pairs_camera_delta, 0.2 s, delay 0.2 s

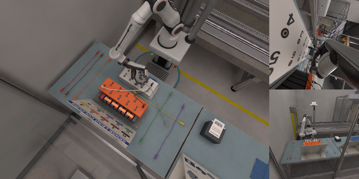R 61 -31 1095, 24 97 8, 96 -25 13, 0, tips 26 51 155, 26 78 157, 9 63 94, -14 59 84, -30 57 76. Base. Camera 1113, 5 -35 -94

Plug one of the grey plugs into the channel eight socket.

position x=-3 y=+5 z=+18 rotation rx=+1.9 ry=-3.8 rz=+1.5 grip=+1 thumb thumb_x=+1 thumb_y=+6 thumb_z=-2 index index_x=+1 index_y=-6 index_z=-2 middle middle_x=+0 middle_y=+1 middle_z=-3 ring ring_x=-1 ring_y=+1 ring_z=-3 little little_x=+0 little_y=+1 little_z=-2 | base forward=+0 left=+0 turn_left=+0.0
